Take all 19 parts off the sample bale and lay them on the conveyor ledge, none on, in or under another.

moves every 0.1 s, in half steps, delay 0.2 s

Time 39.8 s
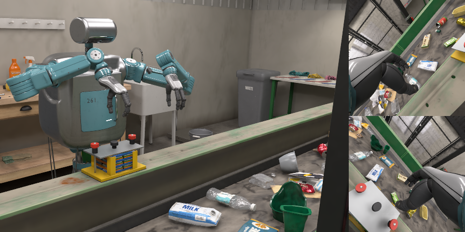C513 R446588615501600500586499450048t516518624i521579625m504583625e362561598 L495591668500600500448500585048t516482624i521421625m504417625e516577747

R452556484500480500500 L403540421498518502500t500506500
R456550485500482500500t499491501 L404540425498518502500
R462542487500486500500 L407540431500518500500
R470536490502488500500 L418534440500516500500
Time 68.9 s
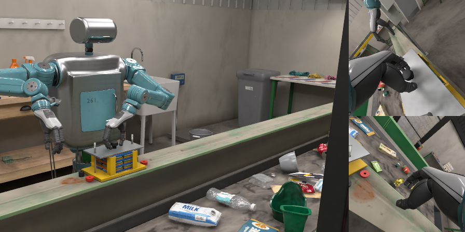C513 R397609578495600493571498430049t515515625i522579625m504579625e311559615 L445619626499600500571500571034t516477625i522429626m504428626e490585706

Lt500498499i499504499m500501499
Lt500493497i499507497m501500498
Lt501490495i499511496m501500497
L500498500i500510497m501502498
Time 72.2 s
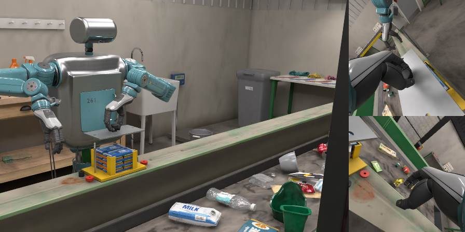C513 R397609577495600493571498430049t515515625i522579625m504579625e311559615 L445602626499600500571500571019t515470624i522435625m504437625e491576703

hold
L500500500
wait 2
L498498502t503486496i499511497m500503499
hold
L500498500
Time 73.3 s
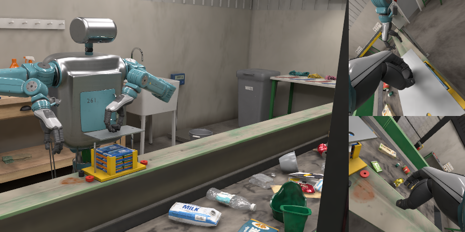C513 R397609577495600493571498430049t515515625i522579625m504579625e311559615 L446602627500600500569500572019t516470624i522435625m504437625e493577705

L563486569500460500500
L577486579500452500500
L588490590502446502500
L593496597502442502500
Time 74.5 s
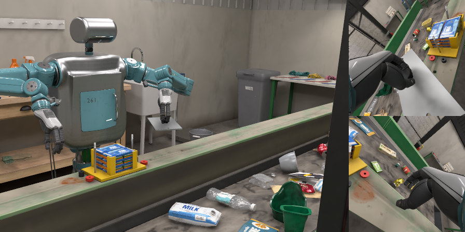C513 R397609578495600493571498430049t515515625i522579625m504579625e311559615 L497605679499600499467500594018t516470624i522436625m504437625e515578770

L591520595502442500500
L591518595502442500500
L590518593502442500500
L592520593502442500500
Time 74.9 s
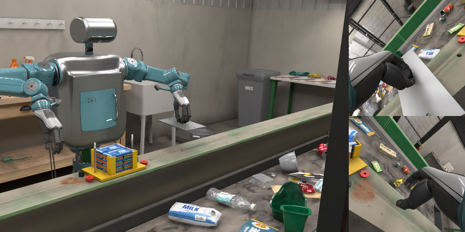C513 R397609578495600493571498430049t515515625i522579625m504579625e311559615 L517610699499600499431500572018t516470624i522436625m504437625e510573791

L596520593500442500500
L597518595500442498500
L595518597502442498500
L595518597502442500500t501486496
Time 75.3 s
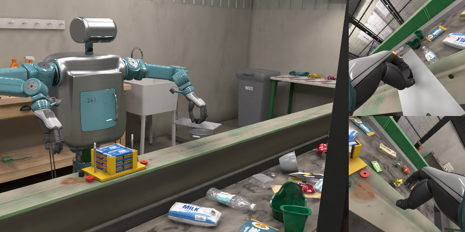C513 R397609578495600493571498430049t515515625i522579625m504579625e311559615 L539615721499600498405500532018t516470624i522436625m504437625e505565802

L593518597500442500500
L591520595500442498500
L591518595502442498500
L593516595502442500500
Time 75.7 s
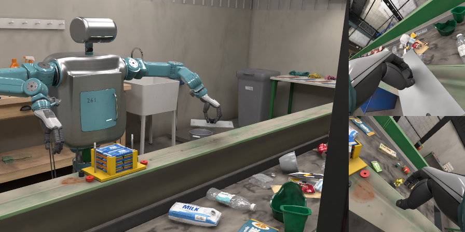C513 R397609578495600493571498430049t515515625i522579625m504579625e311559615 L557619739499600498400499495018t516470624i522436625m504437625e503563806

L592516593500444500500
L588518590500446498500e520524469
L581522582502450498500
L578526573502458498500
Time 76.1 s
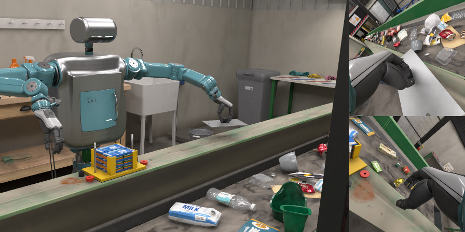C513 R397609578495600493571498430049t515515625i522579625m504579625e311559615 L577623759500600498411499455018t516470624i522436625m504437625e505567801

L569532564502466500500
L560536557502476500500
L550538548500486500500
L543542539500494498500
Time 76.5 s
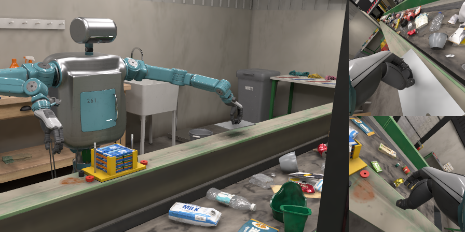C513 R397609578495600493571498430049t515515625i522579625m504579625e311559615 L594631776500600499429499430018t516469624i522436625m504437625e510574791

L534540528
L527534521
L520524512
L510516503
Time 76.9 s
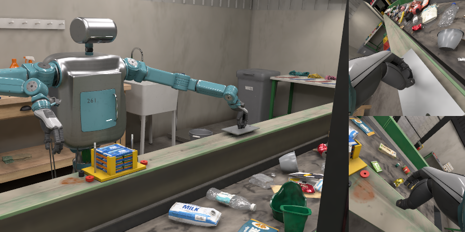C513 R397609578495600493571498430049t515515625i522579625m504579625e311559615 L601639783500600498431499427018t516469624i522436625m504437625e513578780

L502508498
L500502498
hold
hold
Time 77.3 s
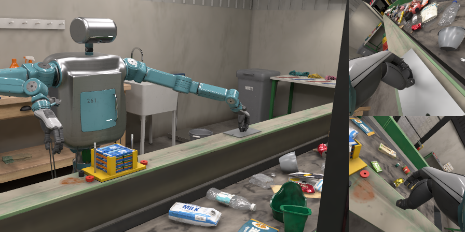C513 R397609578495600493571498430049t515515625i522579625m504579625e311559615 L603642784501600499431500428018t516469624i522436625m504437625e514579777

hold
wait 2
L499498496
hold
L500496498
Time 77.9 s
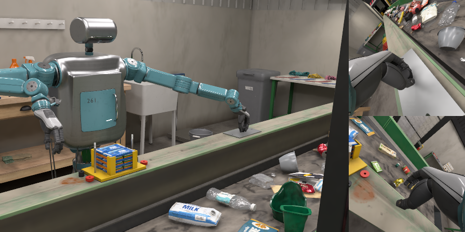C513 R397609578495600493571498430049t515515625i522579625m504579625e311559615 L603642784501600499431500428018t516469624i522436625m504437625e514580777

hold
hold
L500500500t501486496i499510498
Lt500495499i500498499m500498500
Lt498517503i500472499m500480501
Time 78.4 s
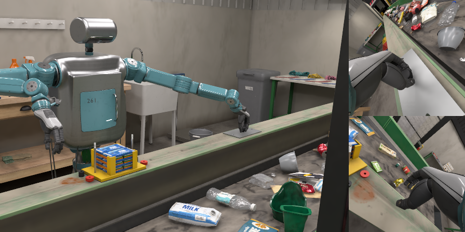C513 R397609578495600493571498430049t515515625i522579625m504579625e311559615 L603642784501600499431500428018t516470624i522436625m504437625e514580776

Lt500547496i502450492m500454495
Lt500560488i499444485m500441486
L498502500t502550482
Lt499528484
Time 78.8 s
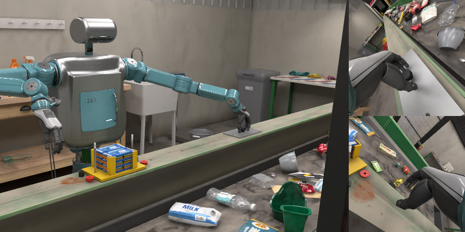C513 R397609578495600493571498430049t515515625i522579625m504579625e311559615 L603642783501600499431500428096t515507624i523392620m504397622e514579776

Lt500512490i500491493m500490494
Lt499505495m500494496
Ri500501500
Rt500494501i500509500m500503500
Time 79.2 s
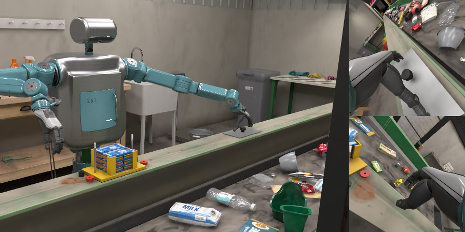C513 R397609578495600493571498430049t515515625i522579625m504579625e311559615 L603642784501600499431500428096t515536607i521371607m504371609e514580777

Rt499477499i500526496m500517498
Rt498462492i500541488m500530494
Rt500458483i500541483m500544485
Rt499469483i500528485
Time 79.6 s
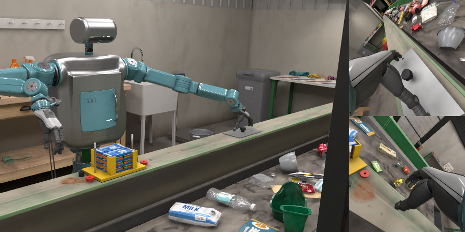C513 R397609578495600493571498430088t514495624i522602622m504594624e311559615 L603642784501600499431500428096t515536607i521371607m504370609e514580777

Rt499484488m500521489
Rt501492493m500509494
Rt502497496
Rt502499498 L500498500t500497503i500502503m501503503
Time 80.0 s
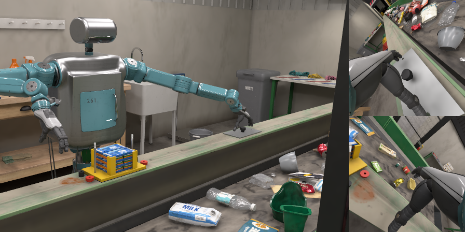C513 R397609578495600493571498430096t514465608i522630607m504629609e311559615 L603642783501600499431500428096t515536607i521371607m504370609e514580777

L502490502t500496505i500508508m501505505
L500478500t500496504i500510508m500506504
L495462495504500503500t500496503i500507505m500506504
L486452488509502507500t500496502i500504502m500506504
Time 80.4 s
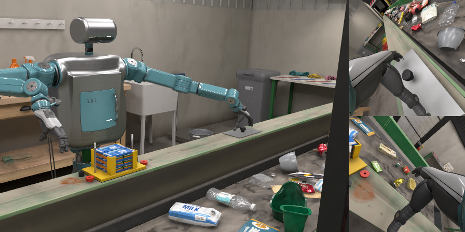C513 R397609578495600493571498430096t516464606i522630607m504630608e311559615 L603639783501600499431500428096t515533611i521378614m504375613e514579778

L472444469511510507500t500497502i500501501
L454444451511520507500t500497502m500502502
L434458438507532505500t500498502e475468576
L422474427502542504500t500500501i500501500
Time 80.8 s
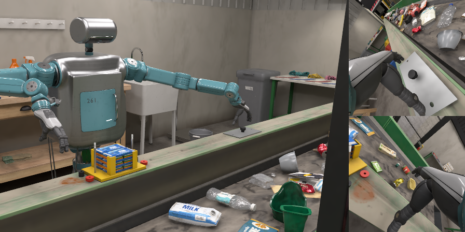C513 R397609577495600493571498430096t516464606i522630607m504630608e311559615 L597629778497600506426502433096t515529613i521380615m504380616e512575786

L413484416500550502500t500502499i500501500
L407486405500554502500t500499500
L405484401498556502500t500495502i500503502m500503501
L405484401498556502500t500490505i500506503m500504501
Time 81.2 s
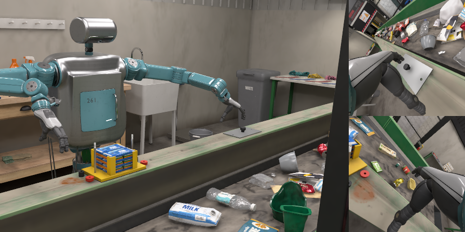C513 R397609578495600493571498430096t516464606i522630607m504630608e311559615 L580624761500600509407503462096t515529613i521381615m504379616e506568800

L405484403499556504500t500500501i500498500m500499500
L405482401499556504500t500502499i500497498m500498499
L405482401498556502500i500496498
L405482401498556502500
